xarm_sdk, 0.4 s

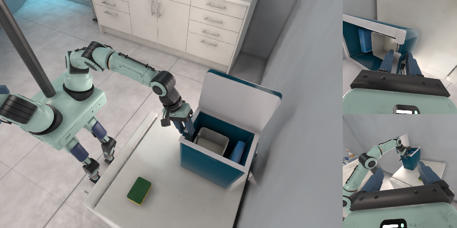R 193 -252 446, 76 64 -13, 64 -77 -6, 94. L 635 56 219, 46 -1 -89, -89 1 -46, 35. Camera 761 -360 877, -26 55 -79, 89 45 3
right.set_servo_cartesian([192.9, -252.0, 445.8, -155.7, -81.9, 15.6])
right.set_gripper_position(850)
left.set_servo_cartesian([635.1, 56.5, 218.8, -152.4, -0.1, -91.0])
left.set_gripper_position(320)

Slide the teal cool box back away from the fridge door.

right.set_servo_cartesian([193.5, -251.9, 445.7, -155.5, -81.8, 15.5])
left.set_servo_cartesian([648.6, 55.9, 215.5, -149.9, -0.1, -91.5])
left.set_gripper_position(492)
